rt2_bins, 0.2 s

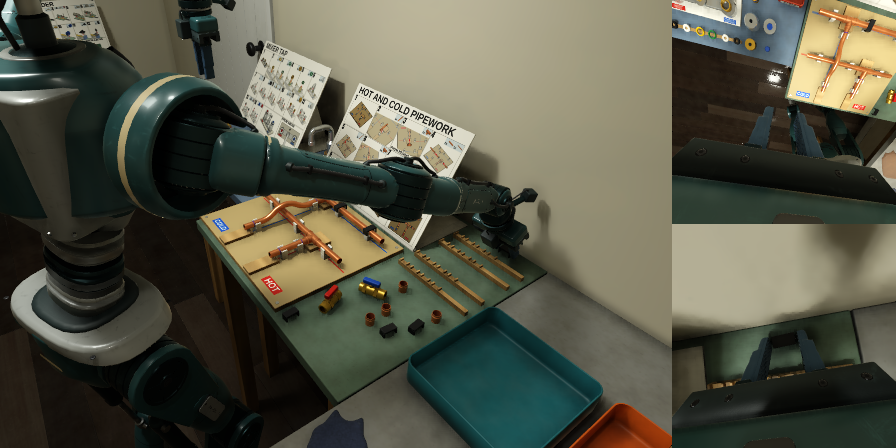R 629 -556 20, 49 -19 -85, -36 -93 0, 37. L 444 151 363, 0 0 -100, -40 -92 0, 30. Base. Camera -301 -658 683, 70 43 -58, 53 -85 1

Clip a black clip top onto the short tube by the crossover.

0 128 128 127 128 128 128 169 128 128 128 128 128 128 185 128 128 128
